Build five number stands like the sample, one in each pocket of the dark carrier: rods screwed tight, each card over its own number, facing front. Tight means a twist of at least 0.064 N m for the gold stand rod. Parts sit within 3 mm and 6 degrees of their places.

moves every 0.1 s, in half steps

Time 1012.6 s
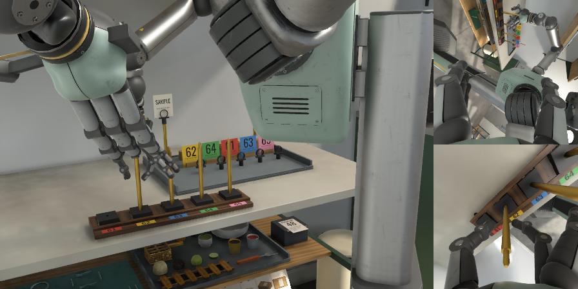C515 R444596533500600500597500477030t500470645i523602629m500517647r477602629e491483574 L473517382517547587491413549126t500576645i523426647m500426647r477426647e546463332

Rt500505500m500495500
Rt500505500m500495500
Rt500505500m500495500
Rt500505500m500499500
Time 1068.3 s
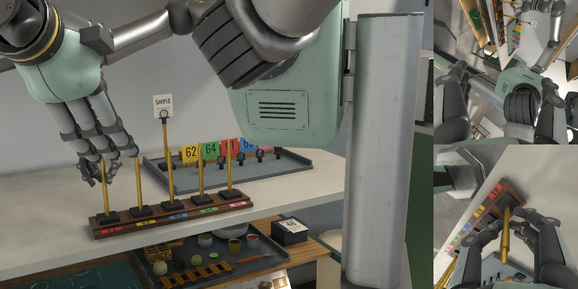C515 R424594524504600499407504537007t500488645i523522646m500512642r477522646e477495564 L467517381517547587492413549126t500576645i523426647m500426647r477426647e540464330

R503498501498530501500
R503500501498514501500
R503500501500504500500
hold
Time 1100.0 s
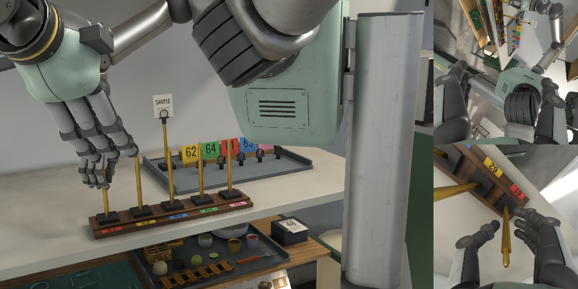C515 R424596524500600501475500403025t500480645i523522646m500523646r477522646e476486561 L467517381517547587492413549126t500576645i523426647m500426647r477426647e540464330

R503498501500396500500e497488493
R501498502498396501500
R502500504498394501500e500500500
R503500503500396500500
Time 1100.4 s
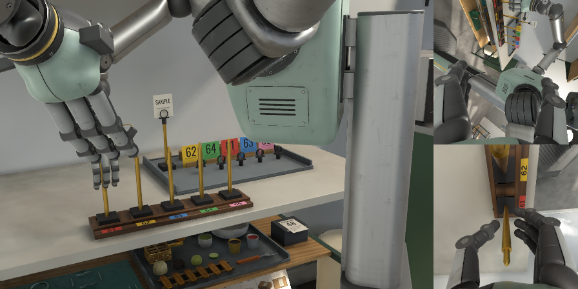C515 R423595524500600500552500414025t500480645i523522646m500523646r477522646e476484560 L467517381517547587492413549126t500576645i523426647m500426647r477426647e540463330

R503498501500400500500e499504498
R502496499501410502500
R502500499501430502500e498506501
R503498501500450500500e499510503
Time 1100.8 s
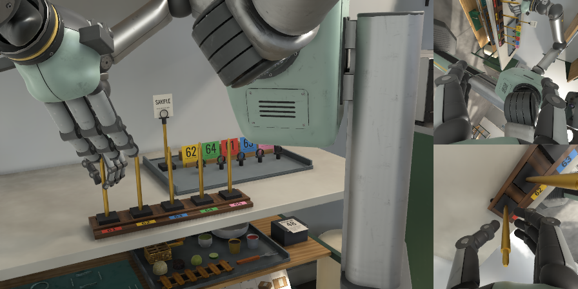C515 R423595523499600500593501464025t500480645i523522646m500523646r477522646e476484560 L467517380517547587492413549126t500576645i523426647m500426647r477426647e540464330

R503500501500470500500
R503500503500486500500
hold
R503498501500500500500
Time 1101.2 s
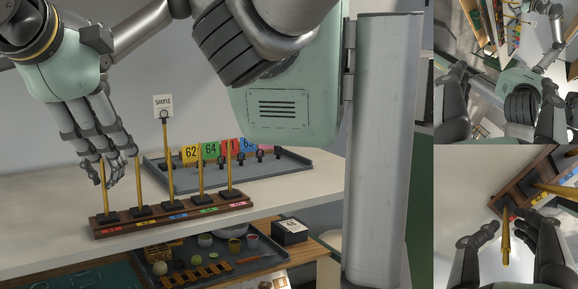C515 R423596524500600500597500477025t500480645i523522646m500523646r477522646e476484560 L467517381517547587492413549126t500576645i523426647m500426647r477426647e540464330

hold
Ri500501500r500501500
Rt500492503i500511503m500507502r500511503
Rt500475506i500538503m500524505r500538503
Rt500458504i500564492m500538503r500563492
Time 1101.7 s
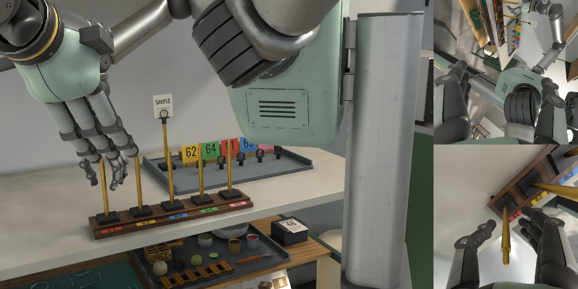C515 R423596524500600500597500477052t500467649i523545651m500538651r477546651e476484560 L467517381517547587492413549126t500576645i523426647m500426647r477426647e540464330

Rt500454498i500565481m500538498r500560485
Rt500464495m500529495r500539484
Rt500479495r500518489
Rt500489497i500509493m500508498r500510492
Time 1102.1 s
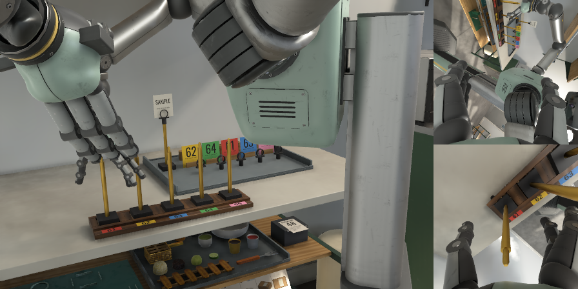C515 R423596524500600500597500477126t500428646i523599632m500572647r477596634e476484560 L467517381517547587492413549126t500576645i523426647m500426647r477426647e540464330

Rr500507495
Rt500497499i500502498r500506496
Rt500499499
hold
R501498502
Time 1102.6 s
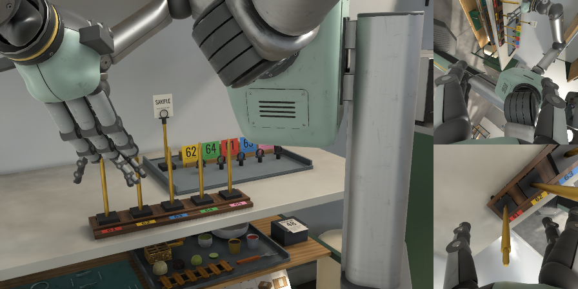C515 R423596524500600500597500477126t500425645i523602629m500574647r477603629e476484560 L467517381517547587492413549126t500576645i523426647m500426647r477426647e540464330

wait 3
Rt500504500m500496500
Rt500506500m500495500
Rm500495500
Rt500504500m500495500
Rt500504500m500495500
Rm500496500
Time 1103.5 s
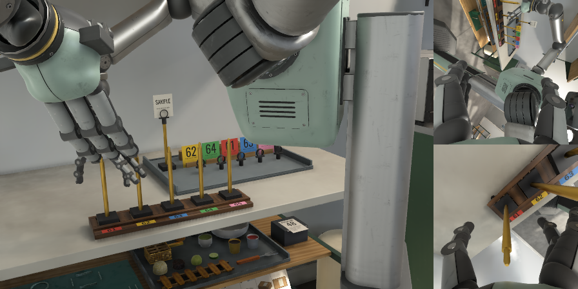C515 R423595524500600500597500477114t500433645i523602629m500564647r477602630e476484560 L467517381517547587492413549126t500576645i523426647m500426647r477426647e540464330

Rt500503500m500496500
Rt500503500m500496500
Rt500503500m500496500
Rt500503500m500496500
Rt500503500m500496500
Rt500503500m500496500
Rt500503500m500496500
Rt500503500m500496500
Rt500504500m500496500
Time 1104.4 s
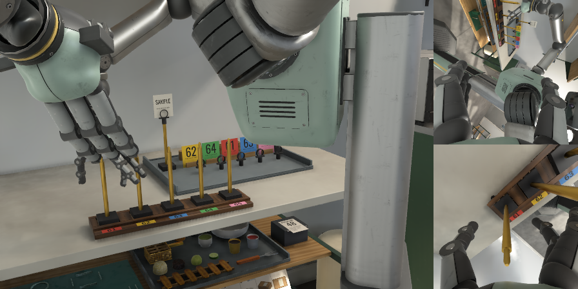C515 R423595524500600500597500477097t500440645i523602629m500554647r477602630e476484560 L467517381517547587492413549126t500576645i523426647m500426647r477426647e540464330

Rm500495500
Rt500504500m500495500
Rt500504500m500495500
Rm500495500
Rt500504500m500495500
Rt500504500m500495500
Rt500504500m500495500
Rt500504500m500495500
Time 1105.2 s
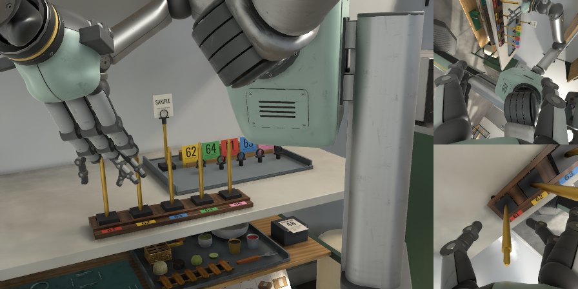C515 R423595524500600500597500477079t500447645i523602629m500544647r477602630e476484560 L467517381517547587492413549126t500576645i523426647m500426647r477426647e540464330

Rt500505500m500495500
Rt500505500m500495500
Rt500505500m500495500
Rt500504500m500495500
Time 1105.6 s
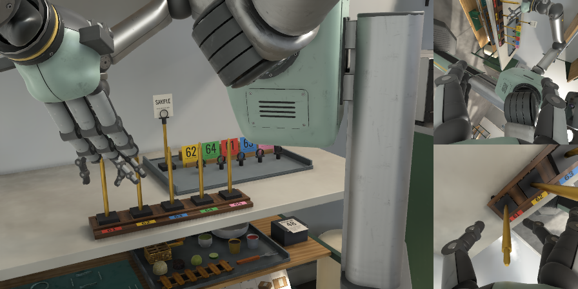C515 R423595524500600500597500477068t500452645i523602629m500538647r477602630e476484560 L467517381517547587492413549126t500576645i523426647m500426647r477426647e540464330

Rt500504500m500495500
Rt500504500m500495500
Rt500504500m500495500
Rt500504500m500495500
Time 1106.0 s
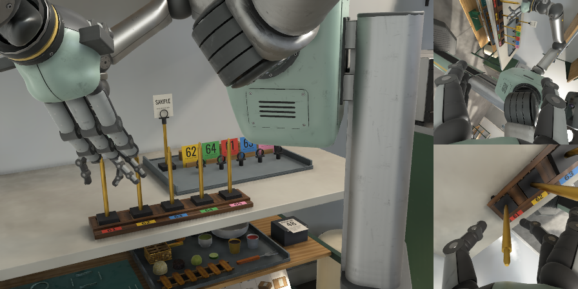C515 R423595524500600500597500477059t500456645i523602629m500532647r477602630e476484560 L467517381517547587492413549126t500576645i523426647m500426647r477426647e540464330

Rt500504500m500495500
Rt500505500m500495500
Rt500505500m500495500
Rt500505500m500495500
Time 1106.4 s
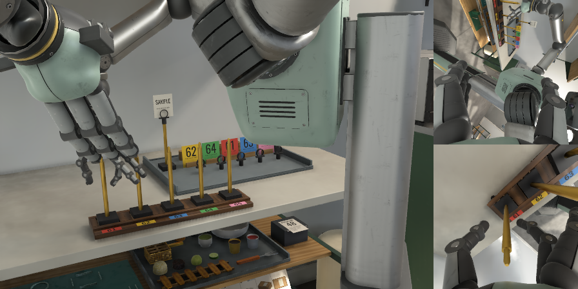C515 R423595524500600500597500477048t500461645i523602629m500527647r477602630e476484560 L467517381517547587492413549126t500576645i523426647m500426647r477426647e540464330

Rt500505500m500495500
Rt500505500m500495500
Rt500505500m500495500
Rt500506500m500495500
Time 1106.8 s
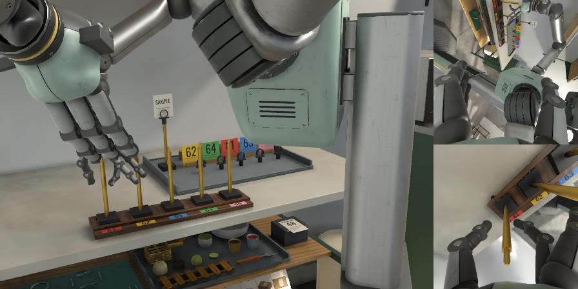C515 R423595524500600500597500477037t500466645i523602629m500521647r477602630e476484560 L467517381517547587492413549126t500576645i523426647m500426647r477426647e540464330

Rt500506500m500495500
Rt500506500m500495500
Rt500506500m500495500
Rt500506500m500495500
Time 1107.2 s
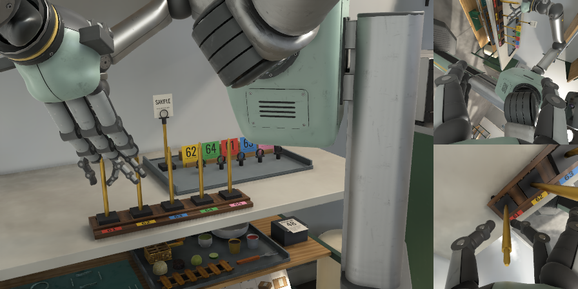C515 R423595524500600500597500477025t500472645i523602629m500515647r477602630e476484560 L467517381517547587492413549126t500576645i523426647m500426647r477426647e540464330

Rt500506500m500494500
Rt500506500m500499500
Rt500506499
Rt500506499
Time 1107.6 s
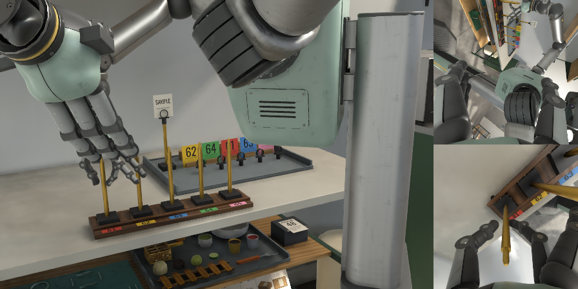C515 R423595524500600500597500477017t500479645i523602629m500514647r477602630e476484560 L467517381517547587492413549126t500576645i523426647m500426647r477426647e540464330

Rt500506499m500500499
Rt500505500
Rt500504500
Rt500504501
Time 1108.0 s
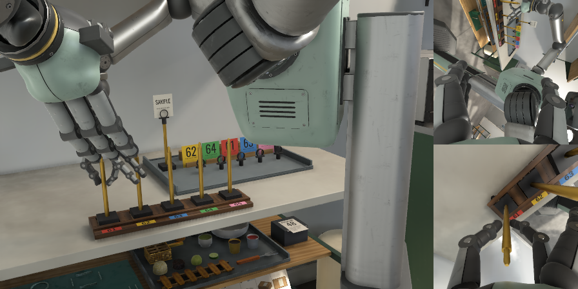C515 R423595524500600500597500477011t500485645i523602629m500514647r477602630e476484560 L467517381517547587492413549126t500576645i523426647m500426647r477426647e540464330

Rt500505500
Rt500505500
Rt500501499m500498499
Rt500512494i500497503m500480491r500499501
Rt500523487i500495504m500464479r500496504
Rt500530481i500494505m500456468r500493506
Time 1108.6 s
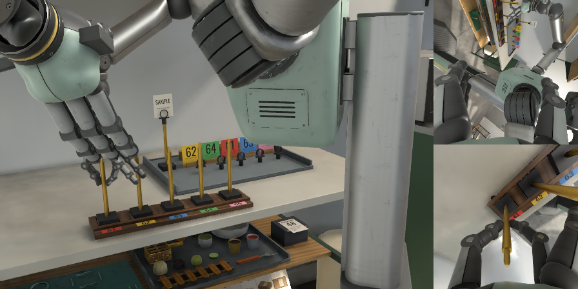C515 R423596524500600500597500477006t500488644i523600631m500512646r477601631e476484560 L467517381517547587492413549126t500576645i523426647m500426647r477426647e540464330

R503496501500508500500i500494505m500458469r500492506
R503496501500522500500i500494505m500458469r500493505
R503496501500544500500i500493505r500493505
R503496501501564502500i500493505r500493504
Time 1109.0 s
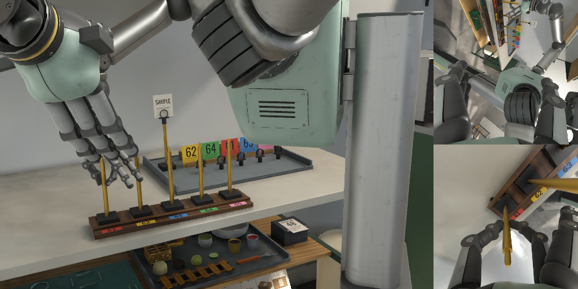C515 R423596523500600500592500460005t500489644i523593637m500512646r477592638e476486561 L467517381517547587492413549126t500576645i523426647m500426647r477426647e540464330

R502496504501576502500i500493504r500493504
R503496503498582501500i500493504r500494504
R503496501498582501500i500494504r500493503
R503496501500582500500i500494503r500495503
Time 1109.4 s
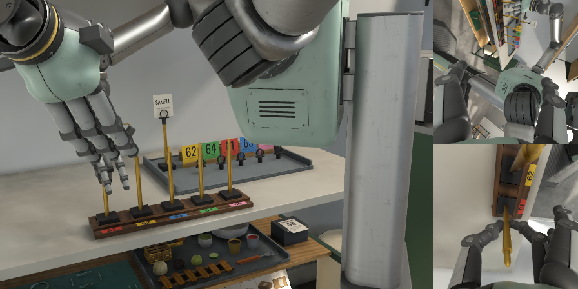C515 R423596524500600499554500416005t500489644i523585642m500512646r477584643e477491564 L467517381517547587492413549126t500576645i523426647m500426647r477426647e540464330

R503496501500582500500e499514503
R503496503500582500500i500498501r500497501
R505498502500580500500i500498501r500499500
R504498500500582500500
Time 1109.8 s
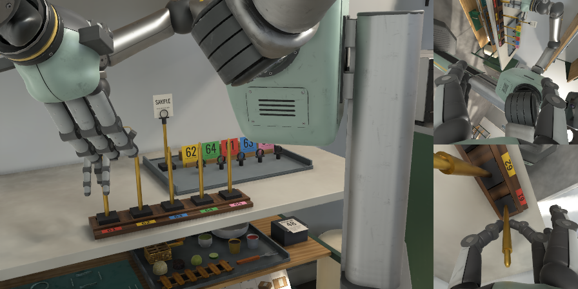C515 R423596524500600500496500400005t500489644i523581644m500512646r477579645e478495565 L467517380517547587492413549126t500576645i523426647m500426647r477426647e540463330

R504496500500582500500r500499500e499502498
R505498502500580500500e498492495
R503496501500572500500
R503496501500560500500e497504497
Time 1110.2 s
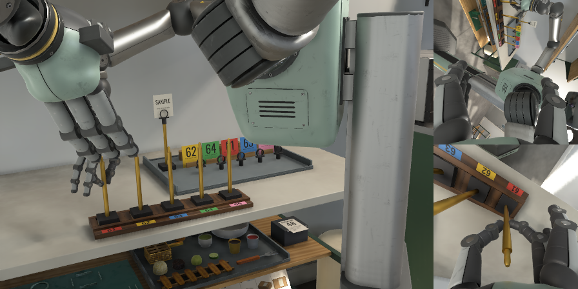C515 R423596524500600500442500419005t500489644i523579645m500512646r477578645e478495565 L467517381517547587492413549126t500576645i523426647m500426647r477426647e540464330

R505498502500546500500e498496496 Le495498498
R504498500500528500500
R504498500500516500500e498492496
R503496501500508500500
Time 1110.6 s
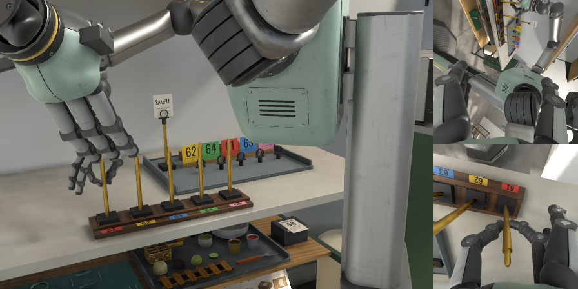C515 R424596524500600500423500436005t500489644i523579645m500512646r477578645e478495565 L467517381517547587492413549126t500576645i523426647m500426647r477426647e540463330

R503496501500504500500
hold
hold
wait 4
R503494501
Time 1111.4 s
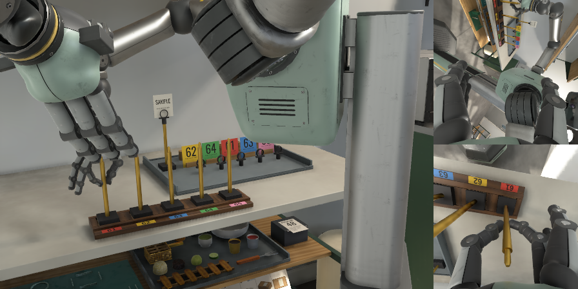C515 R424596523500600500422500437005t500489644i523579645m500512646r477578645e478494565 L467517381517547587492413549126t500576645i523426647m500426647r477426647e540463330

hold
hold
hold
R503496501500510500500
R503496501500520500500
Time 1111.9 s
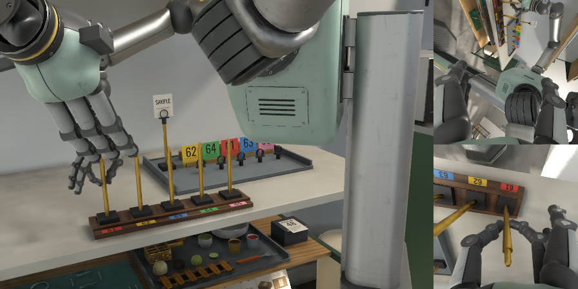C515 R424595523500600500421500439005t500489644i523579645m500512646r477578645e477494565 L467517381517547587492413549126t500576645i523426647m500426647r477426647e540463330

R503496501500526500500
R504496500500528500500
R504496500500530500500
R504498500500530500500
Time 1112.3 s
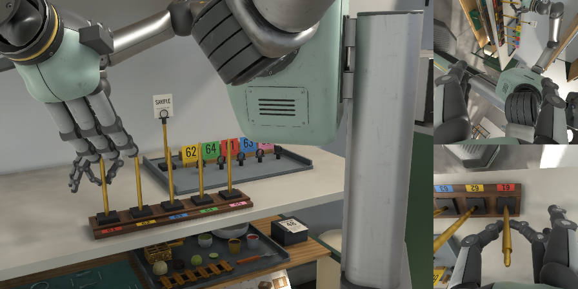C515 R424595523500600500410500457005t500489644i523579645m500512646r477578645e478496566 L467517381517547587492413549126t500576645i523426647m500426647r477426647e540463330

R503496501500524500500e498496496
R503496503500518500500
R503496501500510500500e498488495
R503496501500506500500
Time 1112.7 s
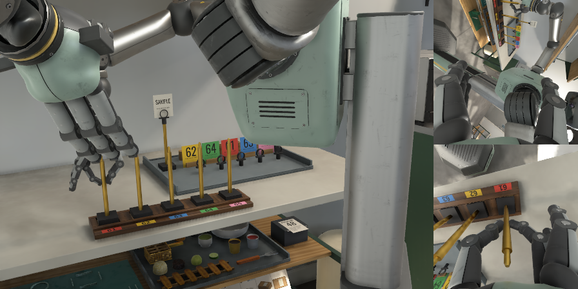C515 R424595523500600500405500470005t500489644i523579645m500512646r477578645e478495565 L467517381517547587492413549126t500576645i523426647m500426647r477426647e540464330

hold
hold
R503498501
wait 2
R503498501500510500500e499496498
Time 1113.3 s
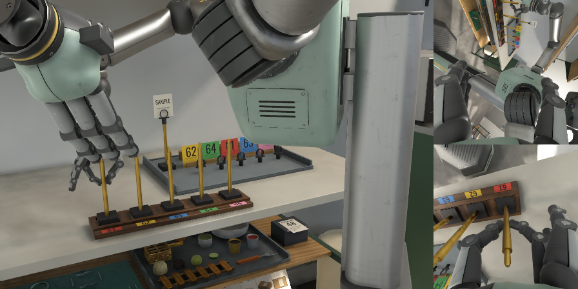C515 R424595523500600500404500471005t500489644i523579645m500512646r477578645e478494565 L467517381517547587492413549126t500576645i523426647m500426647r477426647e540464330

R504498500500520500500
R505498502500520500500
R503498503500516500500
R503498503500514500500
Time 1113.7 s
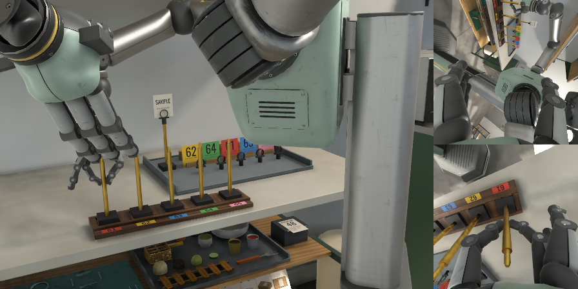C515 R424595523500600500401500484005t500489644i523579645m500512646r477578645e478495565 L467517381517547587492413549126t500576645i523426647m500426647r477426647e540464330

R503498501500514500500
R503498501500512500500
hold
hold
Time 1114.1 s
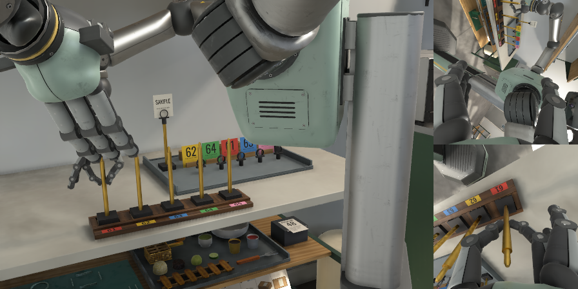C515 R424595523500600500400500490005t500489644i523579645m500512646r477578645e478495565 L467517381517547587492413549126t500576645i523426647m500426647r477426647e540464330

R503498503500502500500
hold
R501498502
hold
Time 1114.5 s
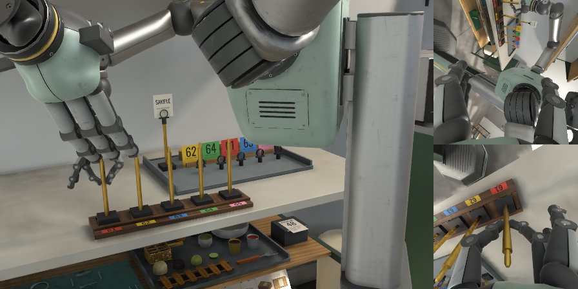C515 R423595523500600500400500491005t500489644i523579645m500512646r477578645e478495566 L467517381517547587492413549126t500576645i523426647m500426647r477426647e540464330

R503498501
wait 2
R503498501500510500500
R504498500500520500500
R504498500500520500500
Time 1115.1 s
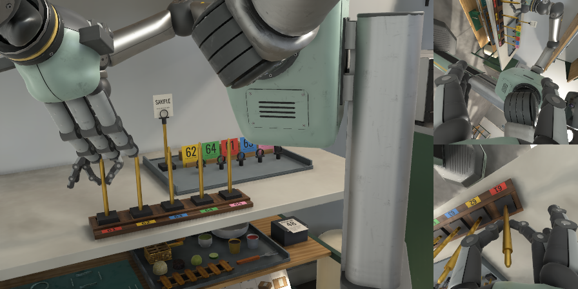C515 R423595523500600500400500498005t500489644i523579645m500512646r477578645e478496566 L467517381517547587492413549126t500576645i523426647m500426647r477426647e540464330

R503498501500516500500
R503498501500516500500
R503498501500516500500
R503498501500510500500
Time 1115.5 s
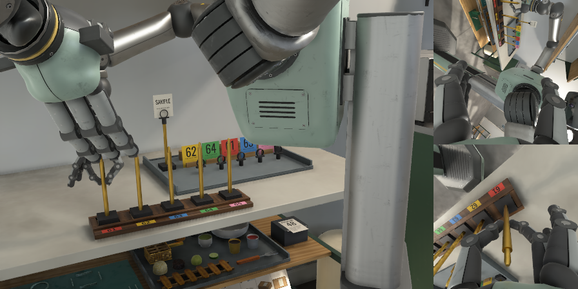C515 R423595523500600500400500509005t500489644i523579645m500512646r477578645e478497566 L467517381517547587492413549126t500576645i523426647m500426647r477426647e540464330

R503498503500506500500
hold
R503498501
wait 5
R503500501
hold
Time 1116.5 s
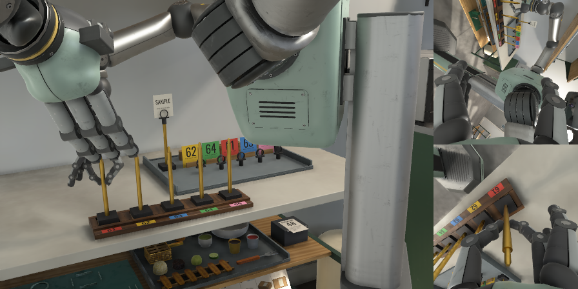C515 R423595523500600500401500512005t500489644i523579645m500512646r477578645e478497566 L467517381517547587492413549126t500576645i523426647m500426647r477426647e540464330

hold
R503500501500512500500
R503498501500520500500
R503498501500520500500e497498497
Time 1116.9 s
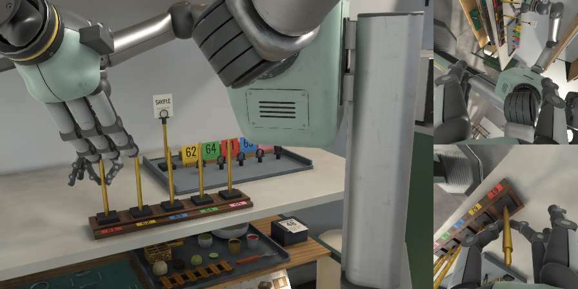C515 R423595523500600500402499520005t500489644i523579645m500512646r477578645e478498566 L467517381517547587492413549126t500576645i523426647m500426647r477426647e540464330

R503498501500518500500 Le495496498
R503498501500516500500t500526485i500498500m500460472r500499501
R504498500500514500500m500459471
R503496501500510500500t500528484i500499500m500457469
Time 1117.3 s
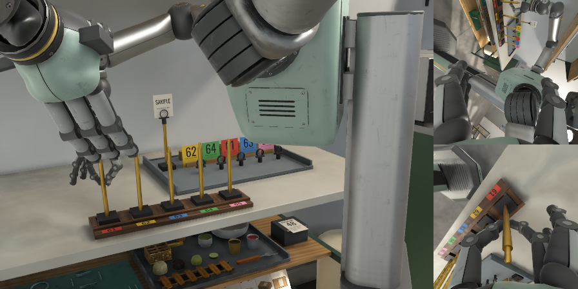C515 R423596523500600500405499531004t500490644i523577645m500511645r477577645e478498566 L467517381517547587492413549126t500576645i523426647m500426647r477426647e540463330

R503498501500506500500t500528483
Rm500458469
Rt500523486m500469478
Rt500525484m500466475
Rt500498502i500525484m500505504r500526483
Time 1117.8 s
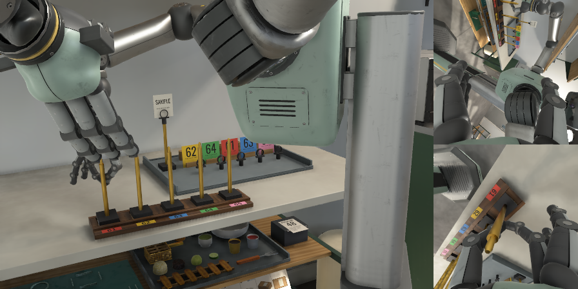C515 R423595523500600501405500532000t500493642i523578645m500504643r477577646e478498566 L467517381517547587492413549126t500576645i523426647m500426647r477426647e540463330

Rt500499503m500502504
Rt500500502m500501503r500520486
Rt500503501m500497501
Rt500511495i500500501m500483492r500499500
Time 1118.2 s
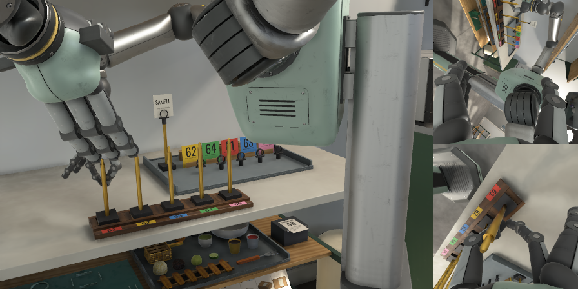C515 R423595523500600501405500532000t500492645i523602630m500507647r477602630e478498566 L467517381517547587492413549126t500576645i523426647m500426647r477426647e540463330

Rt500516491i500496503m500475485r500496503
Rt500508495i500497503m500485491r500498502
Rt500493499i500502499m500504498r500502499
Rt500483501i500504496m500517501r500503497
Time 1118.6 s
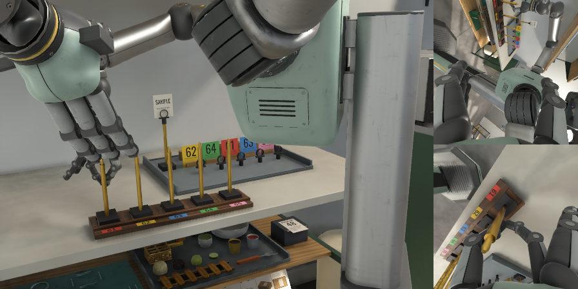C515 R423596523500600501405500532000t500492644i523598633m500505645r477600631e478498566 L467517381517547587492413549126t500576645i523426647m500426647r477426647e540463330

Rt500483501m500518502
Rt500485501i500504496m500515502r500501499
Rt500489500i500504496
Rt500495500i500504496m500503500r500503498
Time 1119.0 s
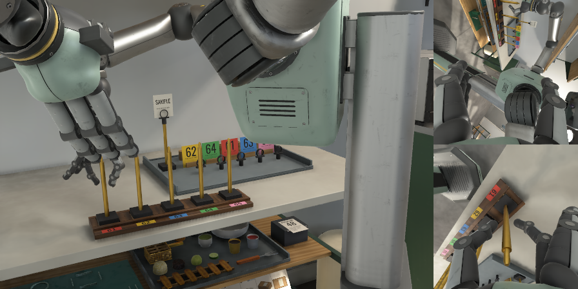C515 R423595523500600501405500532031t500475645i523599633m500523647r477600632e478498566 L467517381517547587492413549126t500576645i523426647m500426647r477426647e540463330

Rt500499500i500504496r500503497
Rt500501500i500504496r500502498
Rt500502500i500504496
hold
hold
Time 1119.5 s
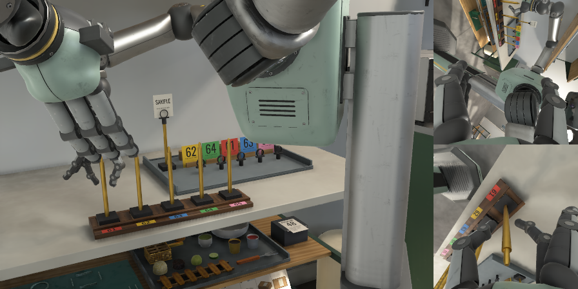C515 R423596523500600501405500532032t500474645i523598633m500524647r477602629e478498566 L467517381517547587492413549126t500576645i523426647m500426647r477426647e540463330

R503498501500488500500
R503498503500476500500i500506494e498488496
R503498503500464500500
R504498500500452500500i500504496
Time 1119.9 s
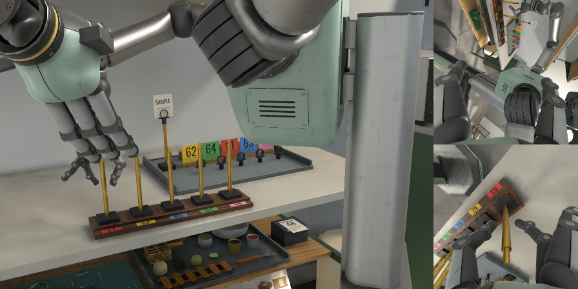C515 R423595524500600501401500517032t500475645i523599633m500524647r477602629e478496565 L467517381517547587492413549126t500576645i523426647m500426647r477426647e540464330

R504498500500448500500i500504496
R503498501500450500500
R503498501500458500500i500504496
R503500501500468500500
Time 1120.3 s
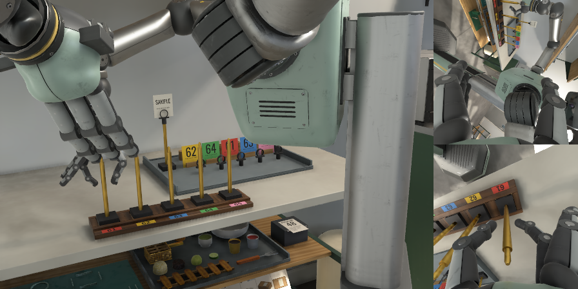C515 R424595523500600501402500481032t500475645i523598633m500524647r477602629e478495565 L467517381517547587492413549126t500576645i523426647m500426647r477426647e540464330

R503498501500480500500
R503498501500490500500
Ri500504496
hold
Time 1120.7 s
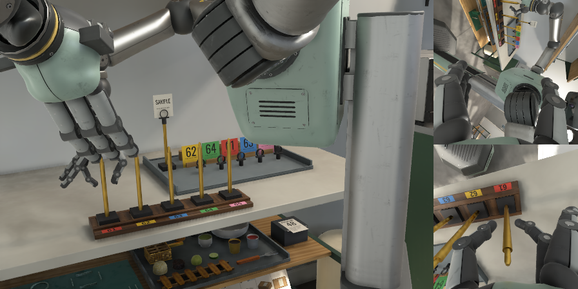C515 R424595523500600501404500471032t500475645i523598633m500524647r477602629e477494565 L467517381517547587492413549126t500576645i523426647m500426647r477426647e540464330

hold
R501498502
Ri500506494
R501498502
Ri500504496
Ri500504496
hold
Rt500502500i500504496m500498500
Rt500505500m500494500
Rt500505500
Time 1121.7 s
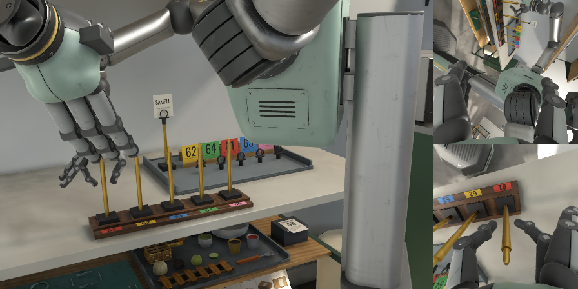C515 R423595523500600501404500471028t500476645i523598633m500522647r477602629e477494565 L467517381517547587492413549126t500576645i523426647m500426647r477426647e540464330

Rt500505500m500494500
Rt500505500m500494500
Rt500505500m500494500
Rt500505500m500494500
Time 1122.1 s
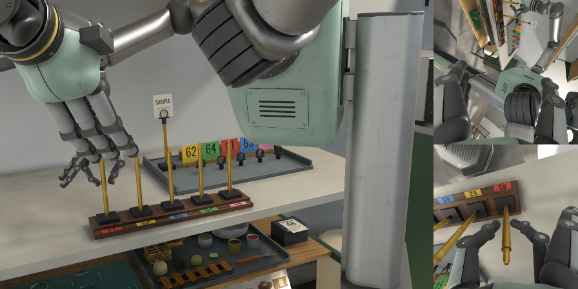C515 R423595523500600501404500471015t500482645i523598633m500515647r477602629e477494565 L467517381517547587492413549126t500576645i523426647m500426647r477426647e540464330

Rt500505500m500494500
R503498501t500505500m500499499
Rt500505500m500500499
Rt500506498i500504496m500488495r500499501
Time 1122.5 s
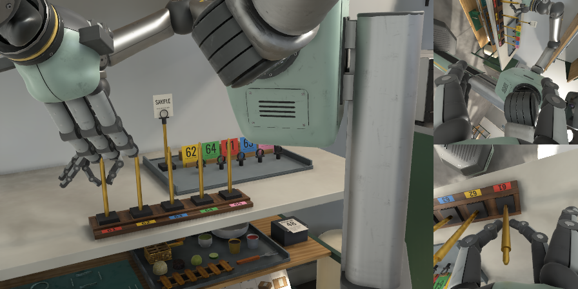C515 R423595523500600501404500471010t500486645i523598633m500514647r477602629e477494565 L467517381517547587492413549126t500576645i523426647m500426647r477426647e540464330

Rt500517491i500502499m500469484r500495504
Rt500526484i500498501m500456470r500494505
Rt500529481i500495504m500455466r500494505
Ri500494505r500494505
